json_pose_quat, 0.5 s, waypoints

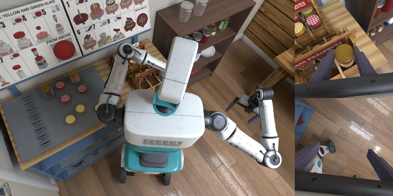R 190 -484 1007, 0 0 -100, -50 -86 0, 128. L 498 -47 986, 64 15 -75, 22 -97 0, 50. Base. Camera -311 116 2054, 48 -5 -88, 4 -100 8
{"right": {"position": [0.190, -0.484, 1.007], "rotation": [0.001, -0.965, 0.261, 0.000], "gripper": 0.128}, "left": {"position": [0.498, -0.047, 0.986], "rotation": [0.041, -0.931, -0.105, -0.348], "gripper": 0.050}, "base": [0.000, 0.000, 0.000]}

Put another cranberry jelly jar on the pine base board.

{"left": {"position": [0.497, -0.048, 0.974], "rotation": [0.041, -0.930, -0.105, -0.349], "gripper": 0.041}}
